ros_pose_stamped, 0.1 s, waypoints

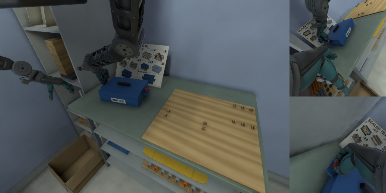R 456 149 80, 4 -3 -100, 99 13 3, 7, tips 16 36 124, 25 60 125, 6 57 125, -10 42 58. L 247 312 98, 0 0 -100, -74 67 0, 96, tips 15 12 123, 21 -106 124, 4 -106 125, -13 -107 122. Base. Camera -242 -350 532, 77 23 -59, 26 -97 -5
right_pose: {position: {x: 0.4560, y: 0.1492, z: 0.0804}, orientation: {x: 0.658, y: 0.752, z: 0.002, w: 0.024}}
right_gripper: {position: 0.0074}
right_thumb: {thumb_x: 0.0156, thumb_y: 0.0361, thumb_z: 0.1236}
right_index: {index_x: 0.0245, index_y: 0.0597, index_z: 0.1249}
right_middle: {middle_x: 0.0060, middle_y: 0.0574, middle_z: 0.1246}
right_ring: {ring_x: -0.0101, ring_y: 0.0425, ring_z: 0.0576}
left_pose: {position: {x: 0.2470, y: 0.3116, z: 0.0975}, orientation: {x: -0.405, y: 0.914, z: -0.001, w: 0.000}}
left_gripper: {position: 0.0960}
left_thumb: {thumb_x: 0.0151, thumb_y: 0.0120, thumb_z: 0.1231}
left_index: {index_x: 0.0211, index_y: -0.1057, index_z: 0.1242}
left_middle: {middle_x: 0.0040, middle_y: -0.1062, middle_z: 0.1253}
left_ring: {ring_x: -0.0125, ring_y: -0.1069, ring_z: 0.1215}
base: {forward: 0.0000, left: 0.0000, turn_left: 0.000}

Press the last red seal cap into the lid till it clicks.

right_pose: {position: {x: 0.4568, y: 0.1493, z: 0.0812}, orientation: {x: 0.659, y: 0.752, z: 0.002, w: 0.023}}
right_gripper: {position: 0.0000}
right_thumb: {thumb_x: 0.0196, thumb_y: 0.0651, thumb_z: 0.1106}
right_index: {index_x: 0.0211, index_y: 0.0442, index_z: 0.1189}
right_middle: {middle_x: 0.0053, middle_y: 0.0429, middle_z: 0.1170}
right_ring: {ring_x: -0.0101, ring_y: 0.0425, ring_z: 0.0564}
left_pose: {position: {x: 0.2472, y: 0.3118, z: 0.0977}, orientation: {x: -0.405, y: 0.914, z: -0.001, w: 0.001}}
